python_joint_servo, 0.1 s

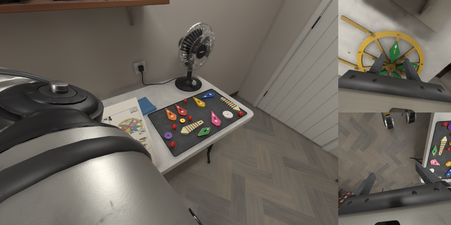R joints 104 32 -68 101 -71 116 -104, 385 -121 1138, 0 0 -100, 0 100 0, 110. L joints 60 142 -118 99 114 -43 36, -60 603 835, 0 0 -100, -100 -9 0, 52. Torso joints 394. Base. Head 49 46. Camera 93 60 1268, 46 52 -72, 75 -66 0
right.servo_j([1.813, 0.562, -1.190, 1.766, -1.241, 2.017, -1.821])
right.gripper.move(0.110)
left.servo_j([1.048, 2.470, -2.062, 1.733, 1.990, -0.744, 0.628])
left.gripper.move(0.052)
torso.move(0.394)
base.move(0.000, 0.000, 0.000)
head.move(0.849, 0.801)

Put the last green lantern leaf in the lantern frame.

right.servo_j([1.809, 0.563, -1.192, 1.771, -1.244, 2.012, -1.821])
left.servo_j([1.040, 2.476, -2.057, 1.739, 1.993, -0.744, 0.626])
torso.move(0.396)
head.move(0.848, 0.800)
